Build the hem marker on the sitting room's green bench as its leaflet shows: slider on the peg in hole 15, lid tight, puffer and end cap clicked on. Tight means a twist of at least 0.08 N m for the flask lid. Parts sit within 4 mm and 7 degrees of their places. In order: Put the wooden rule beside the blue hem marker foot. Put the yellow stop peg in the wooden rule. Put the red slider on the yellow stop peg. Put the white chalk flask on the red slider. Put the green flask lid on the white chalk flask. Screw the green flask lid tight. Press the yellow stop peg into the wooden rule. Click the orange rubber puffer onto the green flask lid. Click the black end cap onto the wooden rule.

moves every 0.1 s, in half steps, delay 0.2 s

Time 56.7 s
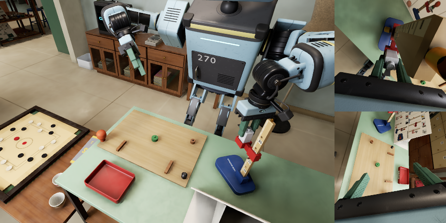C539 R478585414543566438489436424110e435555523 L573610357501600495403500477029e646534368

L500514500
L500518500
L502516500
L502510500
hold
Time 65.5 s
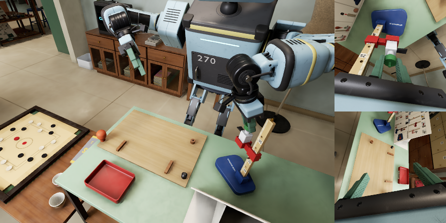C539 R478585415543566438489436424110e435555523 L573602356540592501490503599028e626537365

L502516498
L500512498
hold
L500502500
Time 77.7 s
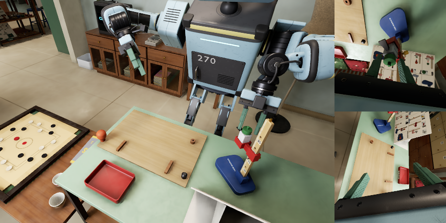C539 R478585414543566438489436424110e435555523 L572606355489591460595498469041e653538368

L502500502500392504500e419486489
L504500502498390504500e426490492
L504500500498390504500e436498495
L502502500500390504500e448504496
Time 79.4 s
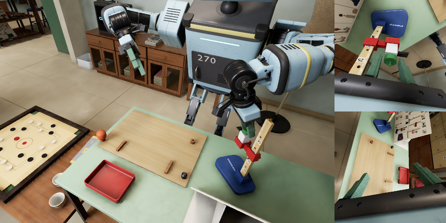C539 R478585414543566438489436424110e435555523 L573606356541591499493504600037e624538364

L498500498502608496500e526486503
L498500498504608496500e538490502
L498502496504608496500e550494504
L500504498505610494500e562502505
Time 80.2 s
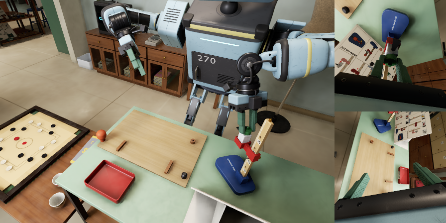C539 R478584415543566438489436424110e435554523 L571606355506591458600497507029e645536367

L498502502502596496500e572522518
L498500502502590496500e561522517
L498500500504586496500e551520516
L500502500504582496500e537518512
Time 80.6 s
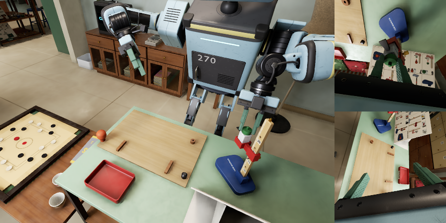C539 R478585415543566438489436424110e435555523 L571606356479592466578495438029e660541370

L500502502502564498500e523514509
L500500500500532500500e509504505
L500502500e502504500
hold
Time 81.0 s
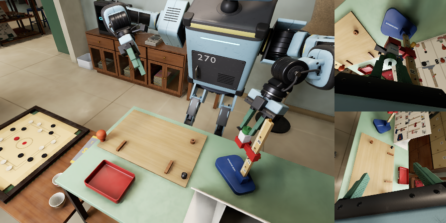C539 R478585415543566439489436424110e435555523 L571606356466593483536496407029e666544372

hold
hold
hold
L500500500500500500511
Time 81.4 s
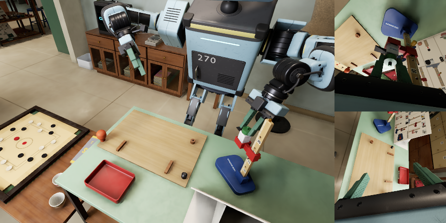C539 R478585414543566438489436424110e435555523 L571606356466593483536495407029e666544372

L500500500500498500500
L500500500500492500500
L500500498498466500500
L500498498498438502500
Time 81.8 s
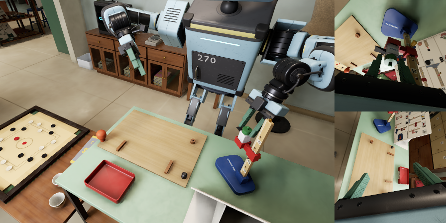C539 R478585414543566438489436424110e435555523 L571606356467593482537496407040e666544372

L500496498498422502500
L500498498498414502500
L500500498496408504500
L502500498496402504500
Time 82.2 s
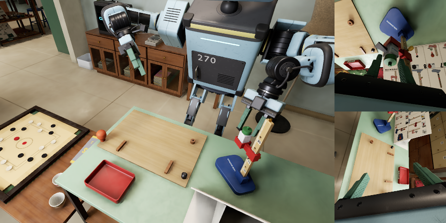C539 R478585414543566438489436424110e435555523 L571606356478592468575495434040e658541370

L502500500496398504500
L502500500498394504500e417484487
L502500500498392504500e420488491
L504500498496390504500e426496494
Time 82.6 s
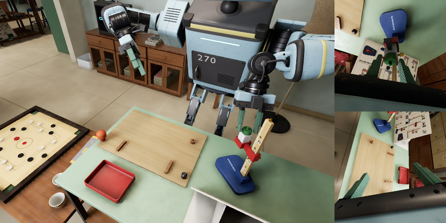C539 R478585414543566438489436424110e435555523 L571606355504591458600496501040e642538366

L504502500496390504500e438502495
L502500502496390504500e450504496
L502500504496390504500e460512496
L502500504496392504500e474512497
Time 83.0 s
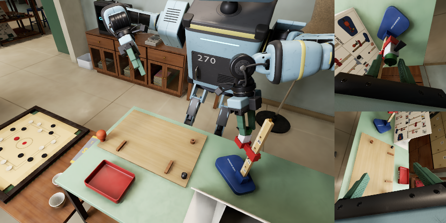C539 R478584414543566438489436424110e435555523 L572606355532590471567500574040e628538365

L500502502498394504500e486508498
L500500502498428504500e494510497
L498496500498472502500e500500500
hold
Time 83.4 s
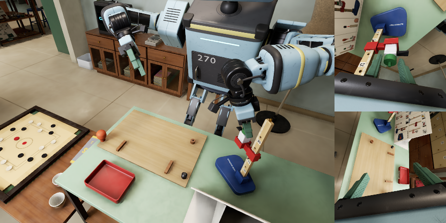C539 R478584414543566438489436424110e435555523 L572605355542591500492503600040e624540364

L500500500500500500500
L500500500500500500487
hold
L500500500500506500500
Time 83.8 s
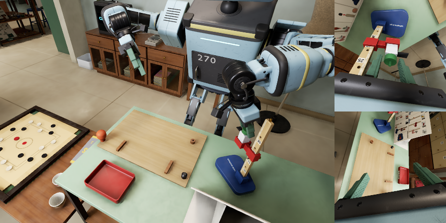C539 R478585415543566438489436424110e435555523 L572606356542591501489503599040e624540364

L500500500500538498500
L500500498502578498500
L500500498504602496500e518490502
L498500498504610496500e528486503
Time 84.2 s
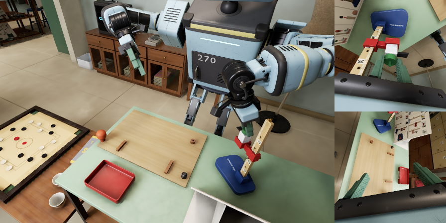C539 R478585414543566438489436424110e435555523 L572606356542591493509503600029e625539364

L498500498504610496500e538488504
L498500498504608496500e552494504
L498500500502608496500e564500505
L498500500502608496500e572504508
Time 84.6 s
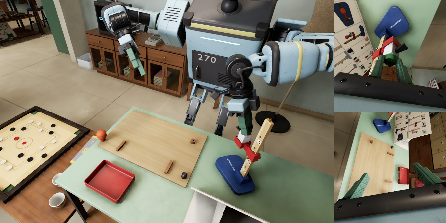C539 R478585414543566439489436424110e435555523 L572606355527590466579499562029e633537365

L498500500505608494500e579508511
L498500498505606494500e583514513
L496500500504600496500e576510519
L496502500502594498500e568512520
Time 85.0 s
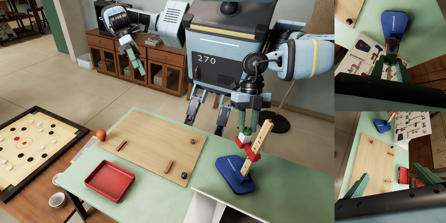C539 R478584415543566438489436424110e435555523 L572606355498591458599496486030e650539367

L498502502502590496500e560516519
L498500500502586496497e549516515
L500502502504582496500e539520512
L498498500502564498500
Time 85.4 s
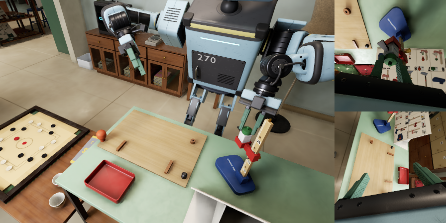C539 R478585415543566438489436424110e435555523 L571606356475592470567494426030e662542371

L500502500500532500500
hold
hold
hold
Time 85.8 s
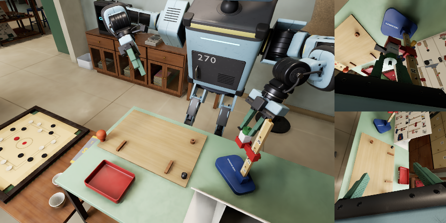C539 R478585414543566438489436424110e435554523 L571606356467593482537495407030e666544372

hold
L500500500500502498517
hold
L498500500500500500500
hold
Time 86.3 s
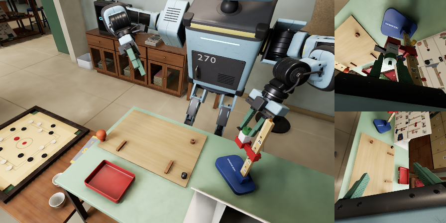C539 R478585414543566438489436424110e435554523 L571606356467593482536495407047e666544372

L504490502
L511468505
L515450514504498502500
L513442526511496509500
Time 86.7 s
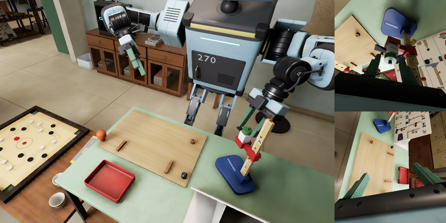C539 R478585414543566438489436424110e435554523 L572603356467593482536495407047e667543373

L504450539524492521500
L489468547538486534500e542518523
L476490552547484544500
L464506550551486548500
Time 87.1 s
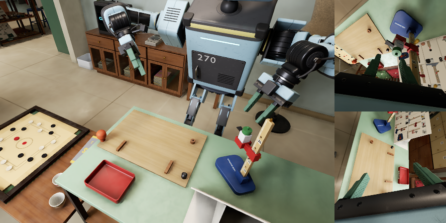C539 R478585415543566438489436424110e435554523 L572592365450586498542523412047e675544378

L463518546551486550500
L470522537549484550500
L483516524540484543500
L495508511527488527500
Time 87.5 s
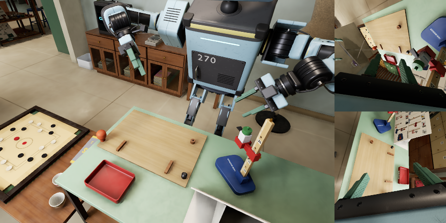C539 R478585414543566438489436424110e435555523 L565595374425564517536561430047e682556381

L502502504518490516500
L504500502515492514500
L504498502513492513500
L504498502513492513500
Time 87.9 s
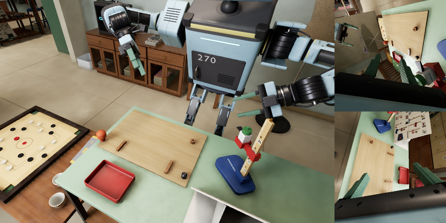C539 R478585414543566438489436424110e435555523 L565596375413546519530578445047e686561385

L504498502515492514500e511524513
L506500501513492511500e514532518
L510502497511494507500e514530518
L515502494509494505500e514524520
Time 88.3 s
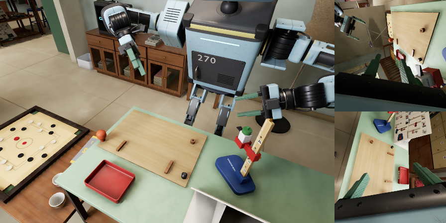C539 R478584414543566438489436424110e435555523 L566595376409537518525585454047e689566388

L515504494509492505500e514524520
L513502495508492505500e514520520
L513504495508494505500e512522517
L513502495508494505500e512520519
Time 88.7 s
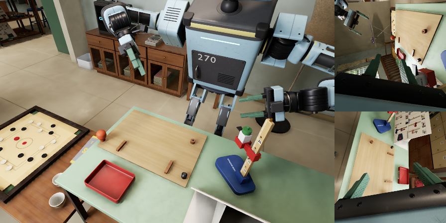C539 R478585414543566438489436424110e435554523 L569596374407533516525589461047e692571392

L513502495509494505500e512522519
L515502496509494505500e512520519
L513504493509492505500e512522519
L513500493508492505500e510520521
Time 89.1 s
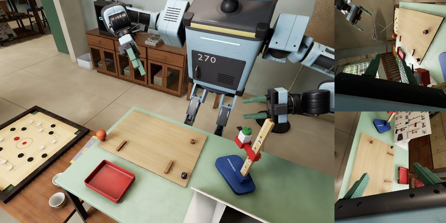C539 R478585414543566439489436424110e435555523 L572596373405528513523592468047e695575396

L517506488508492505500e511520525
L525518477510488503500e513520528
L530526469512484501500e513520530
L532528467512482501500e513522530
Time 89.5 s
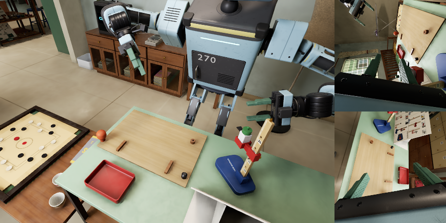C539 R478585414543566438489436424110e435554523 L576598370403525508522594475047e697579402

L532528465512482501500e511528531
L534544451514478502500e502552534
L540560428516470500500e492574539
L540580414520466498500e480590536
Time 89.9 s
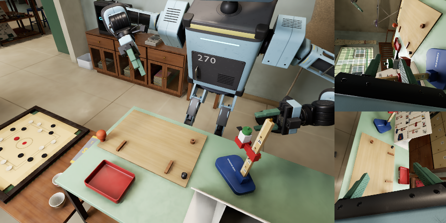C539 R478584415543566438489436424110e435555523 L583605362403523496524596488047e699587409

L534584411518466498500e469586525
L519562440512478497500e475554511
L507526475504490498500e490518503
hold
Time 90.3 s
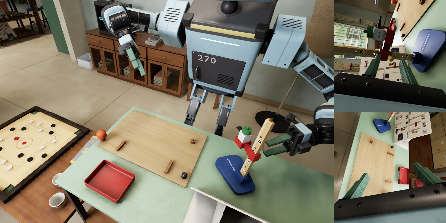C539 R478585414543566438489436424110e435555523 L590621345406526478525597506047e694604414

hold
hold
L500500500
L500500500500500500460
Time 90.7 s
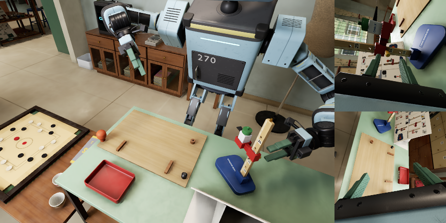C539 R478585414543566438489436424110e435555523 L590621345406526477526596506047e694603414

L500500500500500500460
L500500500500500500460
L500500498500500500469
hold
hold
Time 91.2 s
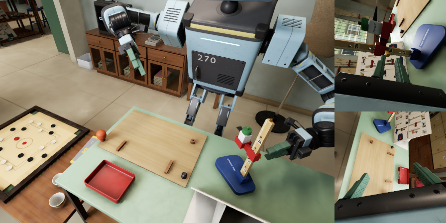C539 R478585414543566438489436424110e435555523 L590621345406526477526596506009e694603414

hold
hold
L496500500
L488500499
L480500496
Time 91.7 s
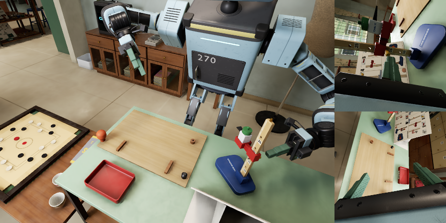C539 R478585414543566438489436424110e435555523 L590621344406526477526596506000e694604414

L477502493
L477502493
L482500496
L488500497
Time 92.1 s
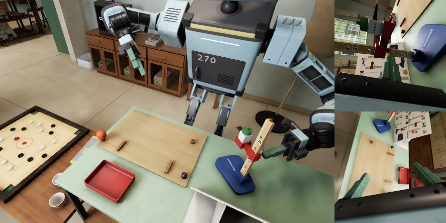C539 R478585414543566438489436424110e435555523 L585622343406526477526597506000e691605411

L490500497
L490500497
L488500497
L490500497
